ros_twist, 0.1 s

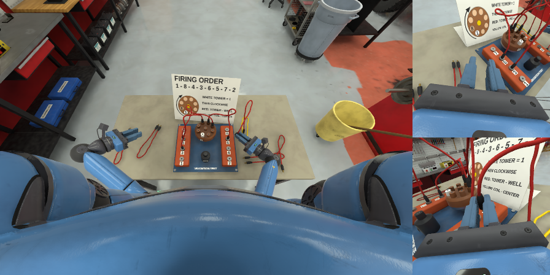R 467 -187 128, 70 72 -3, 72 -70 1, 14. L 431 349 223, 66 -61 -44, -68 -73 0, 23. Base. Head 0 63. Camera 93 0 832, 45 0 -89, 0 -100 0

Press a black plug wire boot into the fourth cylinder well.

right_twist: {linear: {x: -0.154, y: 0.083, z: -0.052}, angular: {x: -0.46, y: 0.32, z: 0.82}}
right_gripper: {position: 0.000}
left_twist: {linear: {x: 0.000, y: 0.000, z: 0.000}, angular: {x: 0.00, y: 0.00, z: 0.00}}
left_gripper: {position: 0.023}
cmd_vel: {linear: {x: 0.000, y: 0.000}, angular: {z: 0.00}}
head: {pan: 0.00, tilt: 0.00}
